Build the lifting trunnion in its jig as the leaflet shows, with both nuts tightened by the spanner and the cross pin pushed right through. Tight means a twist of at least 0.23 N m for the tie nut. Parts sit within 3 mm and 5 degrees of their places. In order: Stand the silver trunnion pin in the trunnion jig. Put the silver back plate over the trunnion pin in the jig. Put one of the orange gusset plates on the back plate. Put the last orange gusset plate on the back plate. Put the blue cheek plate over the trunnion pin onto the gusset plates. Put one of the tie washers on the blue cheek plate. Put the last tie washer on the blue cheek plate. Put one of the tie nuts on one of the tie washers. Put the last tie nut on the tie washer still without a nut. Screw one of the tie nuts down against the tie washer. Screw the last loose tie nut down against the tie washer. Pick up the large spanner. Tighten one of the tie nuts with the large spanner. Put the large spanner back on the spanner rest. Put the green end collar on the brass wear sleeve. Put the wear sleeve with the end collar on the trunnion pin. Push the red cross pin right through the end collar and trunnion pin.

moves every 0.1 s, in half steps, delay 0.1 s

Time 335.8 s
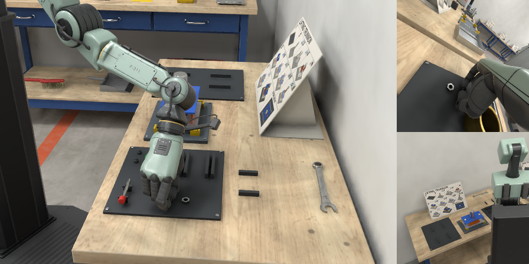C528 R484664464498600494470494405004t523539628i524570631m508553577r487550569e423581543

R499494502m500501499r500502499
R500484503
R505478504500498500500
R510476510500494500500
R523470526500484500500
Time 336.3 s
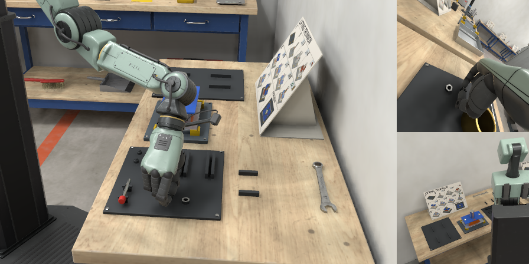C528 R485660466498600494472494404004t523539628i524570631m508554576r487552568e421584545

R534466541500474500500
R539464550500468500500
R541462557500464500500
R541462557500462500500
R541462554500462500500
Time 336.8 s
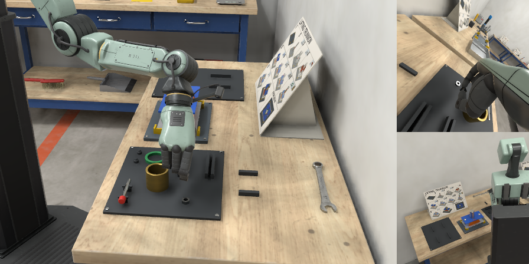C528 R496648481500600494506494400004t523539628i524570631m508554576r487552568e416592555

R538460554502464501500
R536460560502462501500
R533458561501462498500
R530456561501462498500
R526456557500464500500
